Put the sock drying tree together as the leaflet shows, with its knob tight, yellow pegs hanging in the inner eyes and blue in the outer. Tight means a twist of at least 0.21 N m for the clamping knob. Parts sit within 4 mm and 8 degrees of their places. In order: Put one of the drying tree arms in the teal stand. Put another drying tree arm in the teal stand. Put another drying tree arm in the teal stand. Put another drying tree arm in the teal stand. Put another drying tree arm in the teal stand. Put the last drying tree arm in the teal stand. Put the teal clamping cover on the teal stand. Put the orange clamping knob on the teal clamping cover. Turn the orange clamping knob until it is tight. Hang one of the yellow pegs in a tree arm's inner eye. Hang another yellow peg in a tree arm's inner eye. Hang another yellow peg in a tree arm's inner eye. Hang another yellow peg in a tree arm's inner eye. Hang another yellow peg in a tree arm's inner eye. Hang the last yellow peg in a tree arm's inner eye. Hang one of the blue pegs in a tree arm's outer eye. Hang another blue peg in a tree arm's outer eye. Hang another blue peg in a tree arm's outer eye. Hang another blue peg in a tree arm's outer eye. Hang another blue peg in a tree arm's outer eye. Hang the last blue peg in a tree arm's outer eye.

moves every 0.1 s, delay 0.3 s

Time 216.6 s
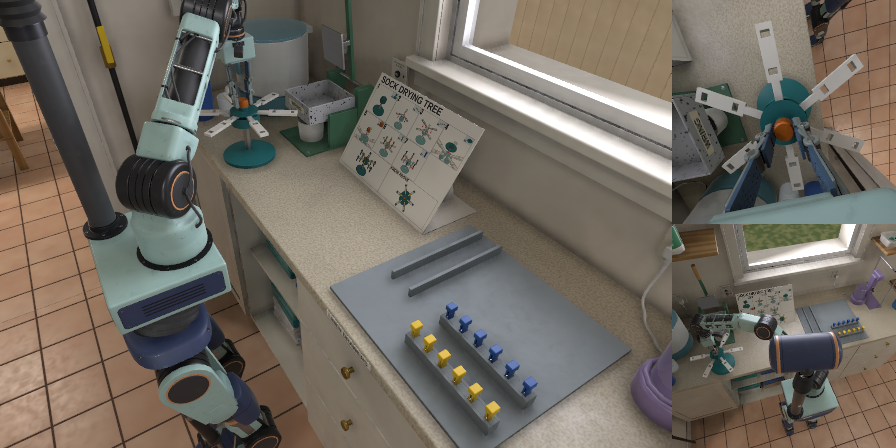C539 R429646585500600500415500447031e435563498

R500502500500539500500
R500502500500539500500
R500502500500538500500
R500502500500537500500
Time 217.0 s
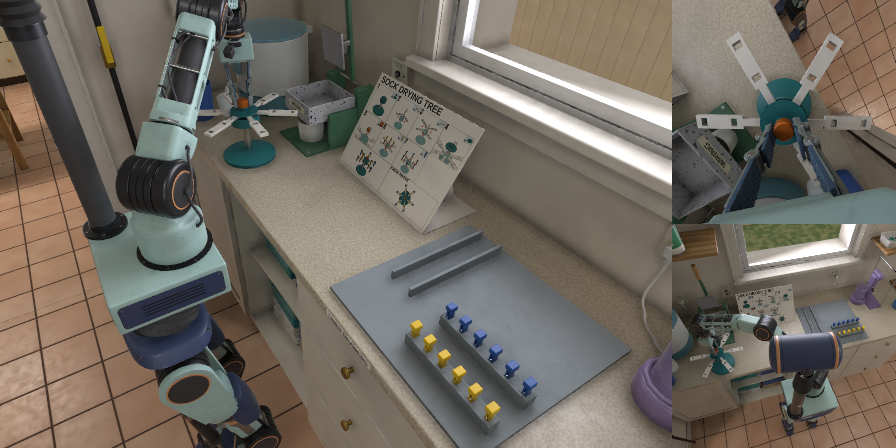C539 R429646585500600500401500483031e433562498

R500502500500529500500
R500502500500519500500
R500502500500511500500
R500502500500506500500
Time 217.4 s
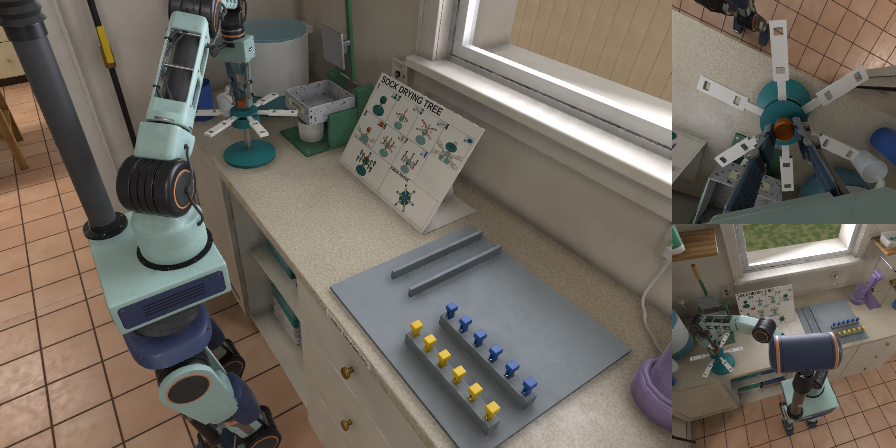C539 R429646585500600501409500540031e430562498

hold
hold
R501502501500508500500
R501502501500518500500
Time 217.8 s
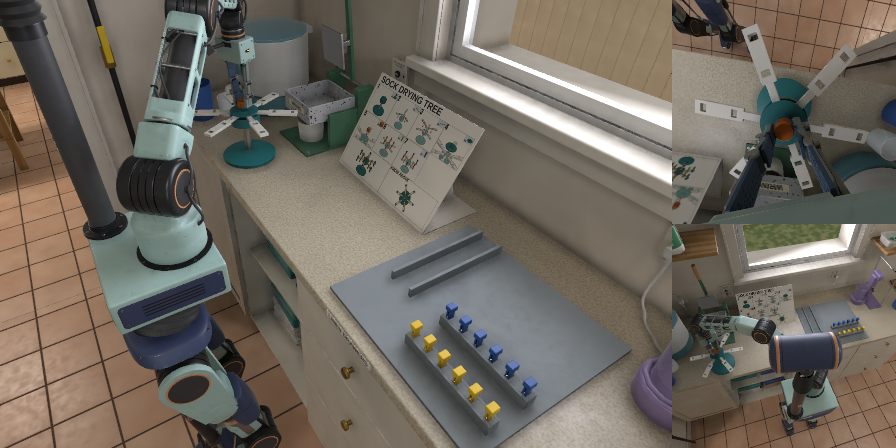C539 R429646584500600501419500559031e428561498

R500502501500527500500
R500502500500535500500
R500502500500539499500
R500502501500539499500
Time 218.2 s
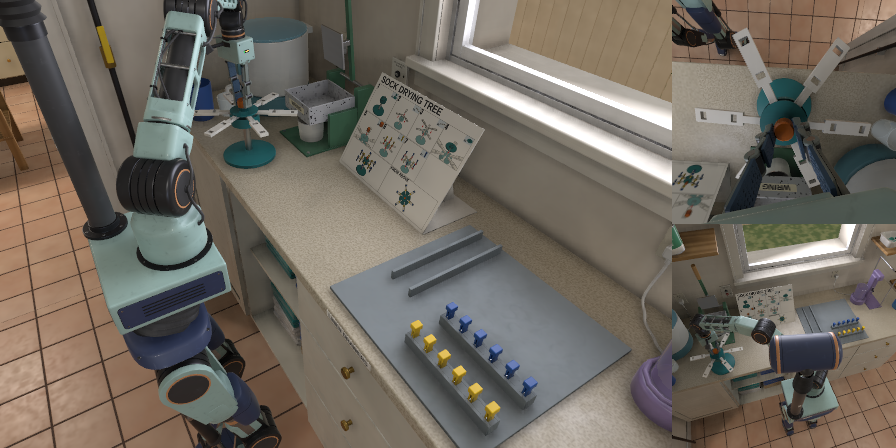C539 R430646584500600501428500569031e428561498

R501502501500539500500
R501502501500537500500
R501502500500529500500
R500501500500519499500
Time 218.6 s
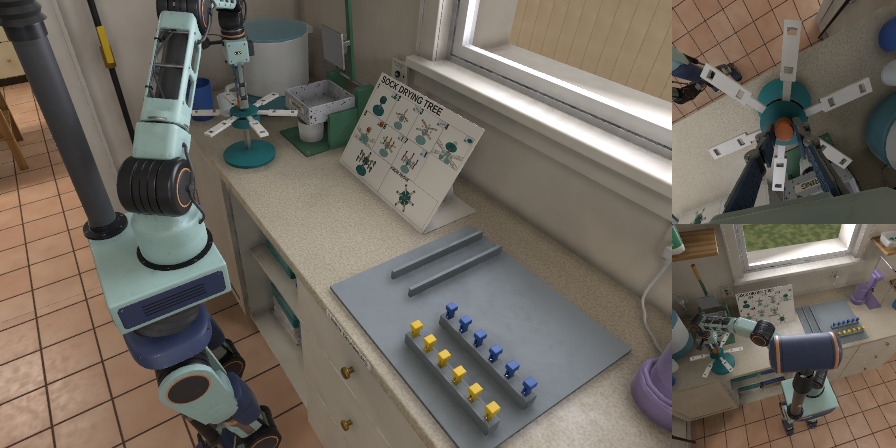C539 R430646584501600500476500597031e424561498

R500501500500511499500
R501501500500506500500
hold
hold
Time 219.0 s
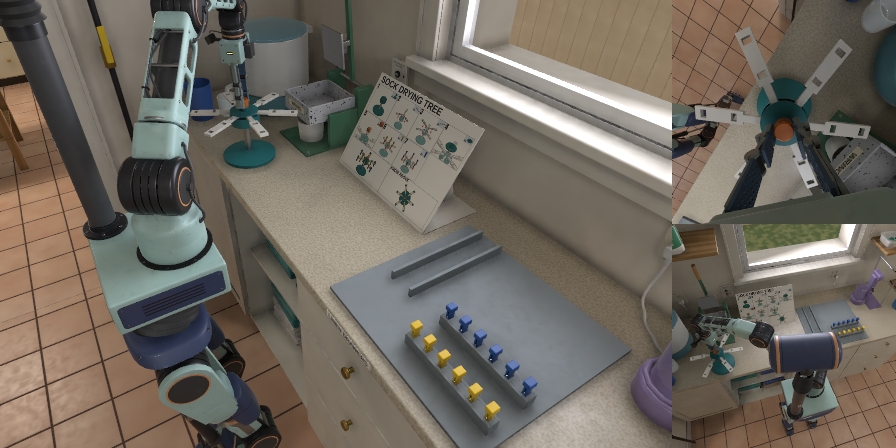C539 R430646584501600500519500598031e422561498

R501501500500508499500
R501501500500518499500
R501501501500528500500
R501502501500536500500
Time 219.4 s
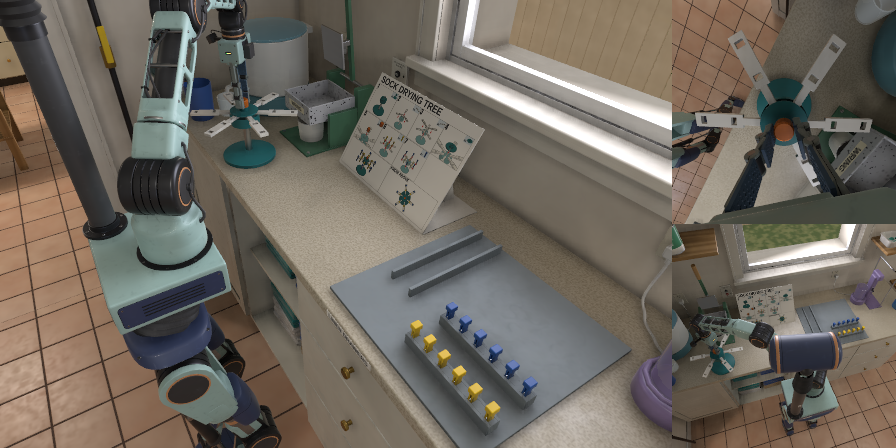C539 R430646584501600500525500597031e422561498

R501502501500539500500
R501502500500539499500
R500502500500539499500
R500502500500538499500
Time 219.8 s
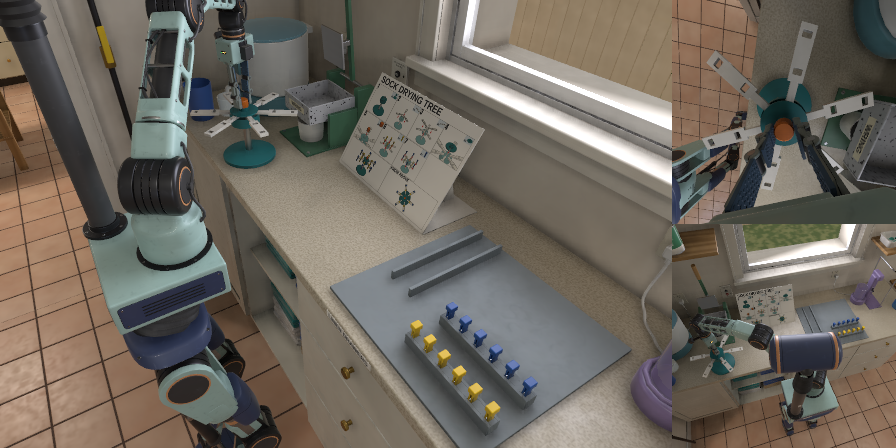C539 R429646584501600500560500580031e420561499

R500502500500530500500
R500502500500520500500
R500501500500511500500
R500501500500505500500
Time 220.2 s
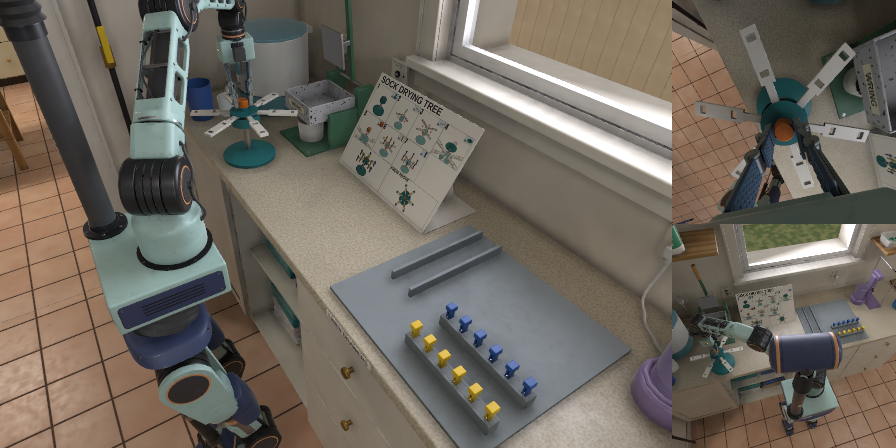C539 R429646584501600499594500533031e416561499

R500501500500502500500
hold
hold
R500501500500500500515
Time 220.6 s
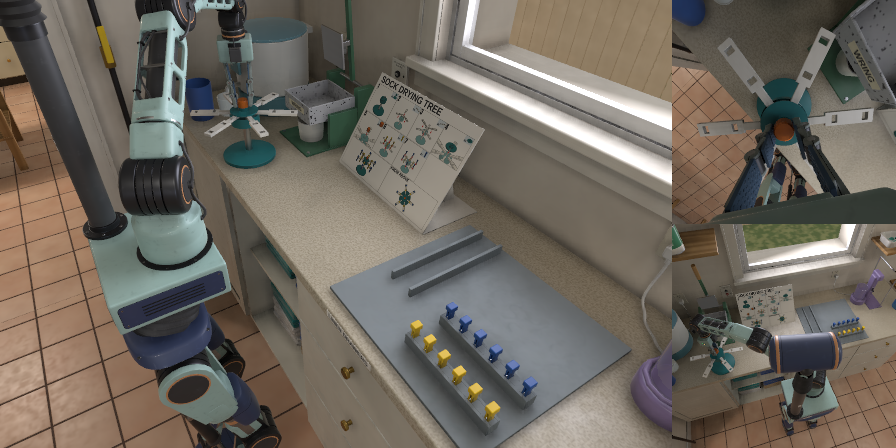C539 R429646584500600499599500513031e415561499

hold
R500501501
hold
R500500500500494500500
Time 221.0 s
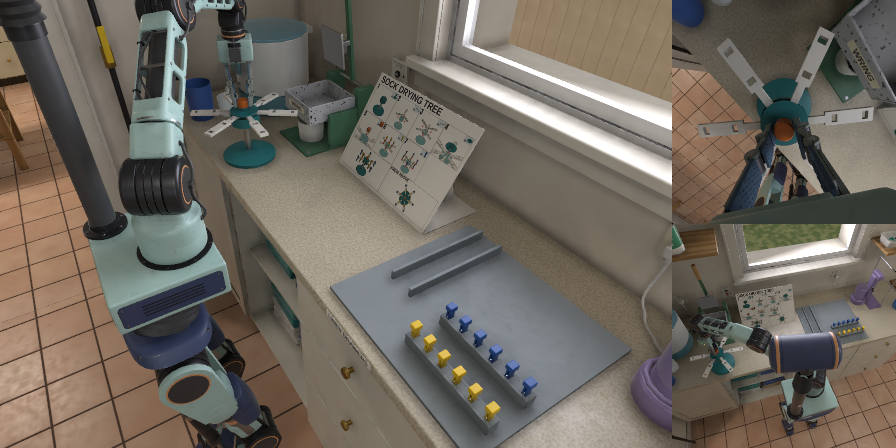C539 R429646584501600499599500512033e415561499

R500499500500484500500
R500499500500472500500
R500500500500460500500
R500500500500453500500
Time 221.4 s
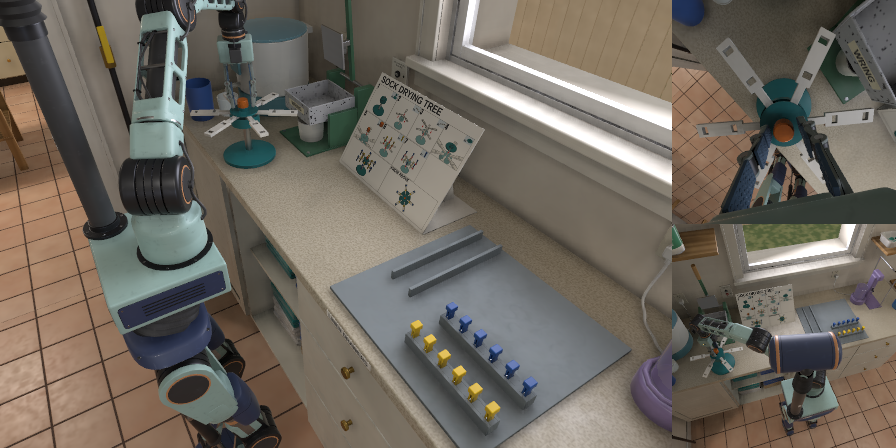C539 R429646584501600499599500516046e415562499

R500500500500452500500
R500500500500451500500
R500500500500451500500
R500500500500451500500
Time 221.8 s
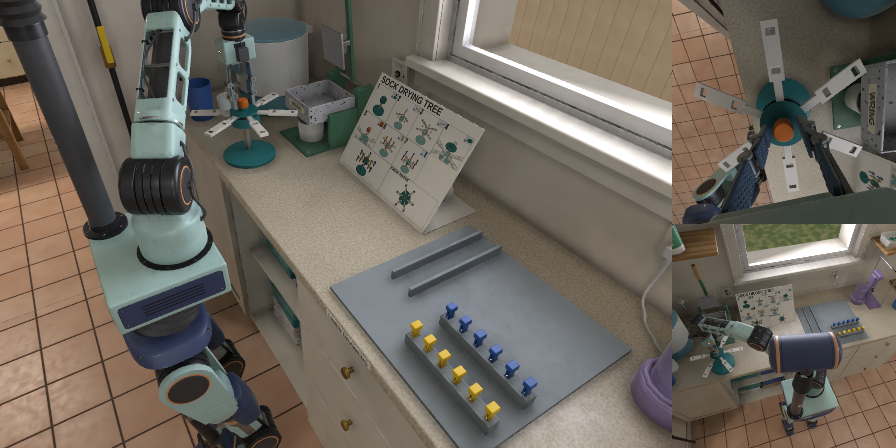C539 R429646584501600500576500565046e418561499

R500500500500452500500e513501499
R500500500500452500500e513501500
R500500500499451500500
R499500500499450500500
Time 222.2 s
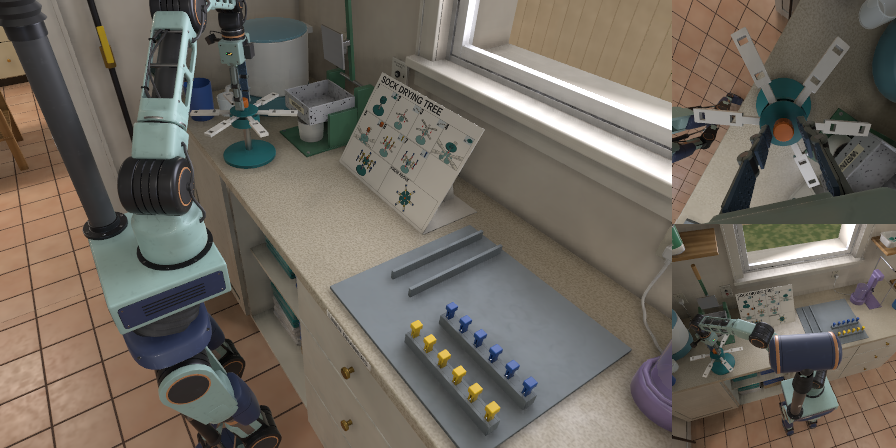C539 R430646584501600500511499599046e422561498

R500500500500450500500
R500500500500451501500
R500500500500452500500
R500500500500452500500
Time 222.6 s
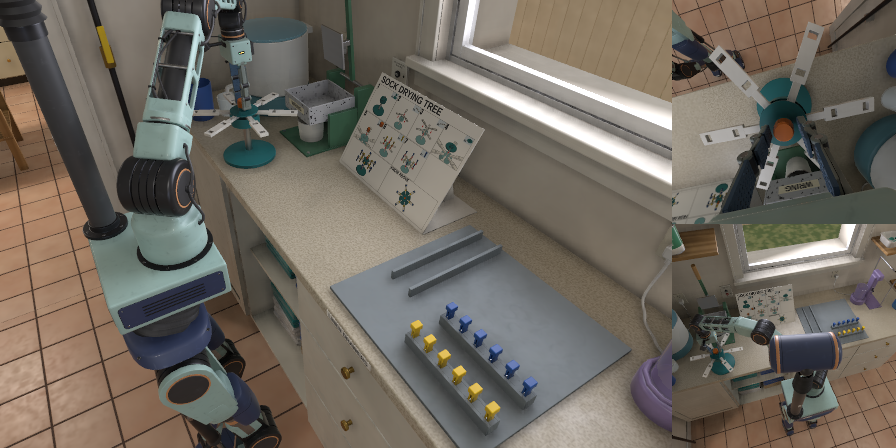C539 R429646585501600500441500581046e427561498

R500499500500452500500
R501500500500451500500
R500500500499451500500
R500500499499452500500
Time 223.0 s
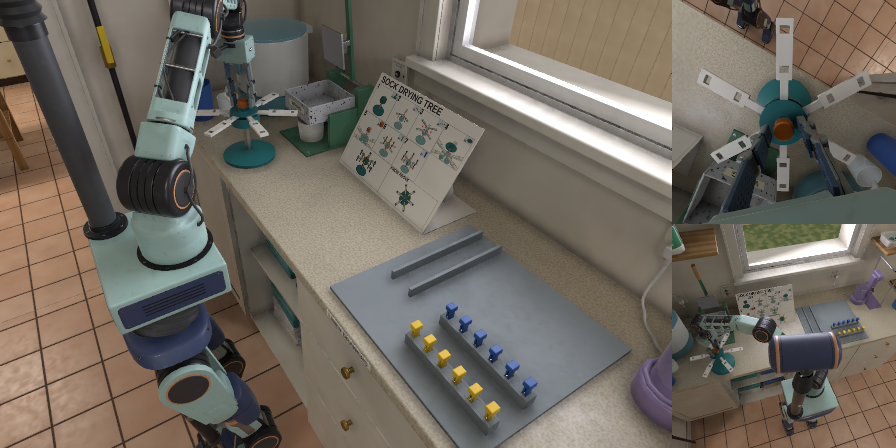C539 R429646585500600501402500519046e431562498

R500500500500452500500
R500500500500451500500
R500500500500451500500
R500501500500451500500
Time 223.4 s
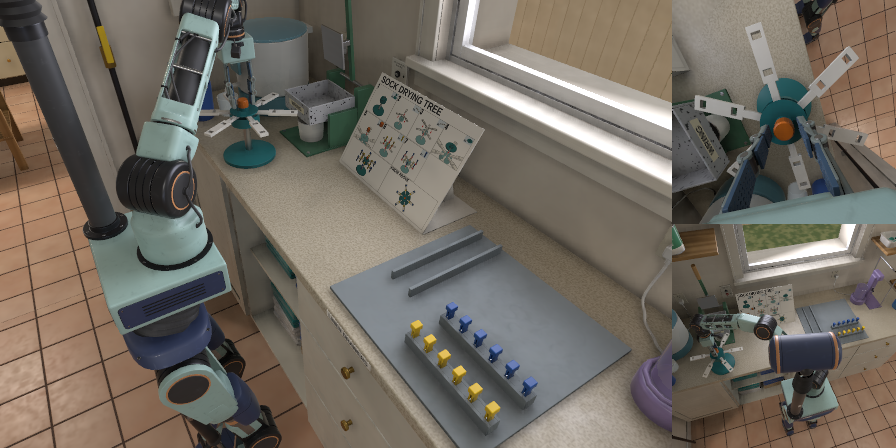C539 R429646585500600500415500447046e435563498

R500501500500452500500
R500500500500451500500
R500500500500451500500
R500500500499451500500
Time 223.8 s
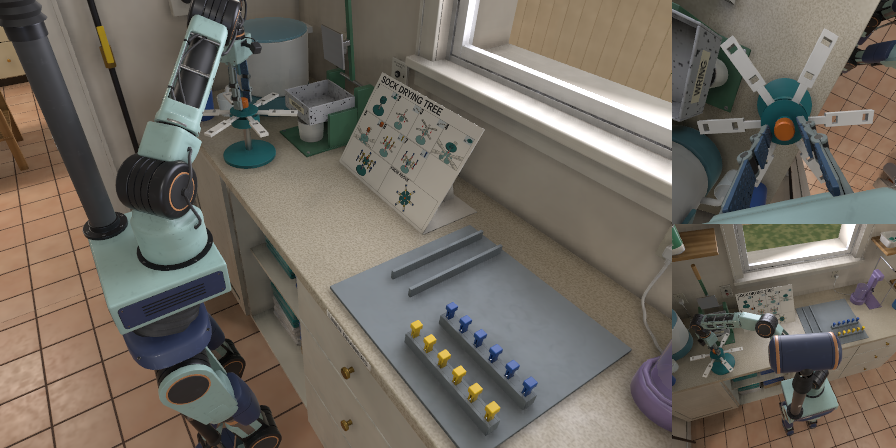C539 R429646585499600500474500404046e439564498

R500500500499451500500
R500500500500451500500
R500500500500452500500e511506500
R500500500500458500500e510507501
